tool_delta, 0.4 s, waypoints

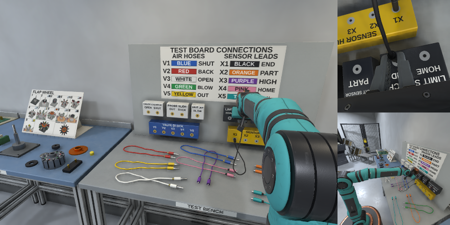R 363 374 944, 19 64 74, -97 0 25, 13. Base. Camera 563, 0 33 95, 100 1 0

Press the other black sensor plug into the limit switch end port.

R500500500500500500487
